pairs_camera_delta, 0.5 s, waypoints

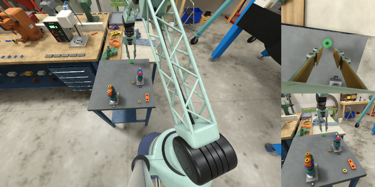R -100 -416 1057, 1 53 85, 100 -4 2, 47. Camera 793, 0 -51 -86

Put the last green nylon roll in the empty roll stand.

position x=-7 y=-4 z=+36 rotation rx=+1.5 ry=-0.4 rz=+0.3 grip=+19
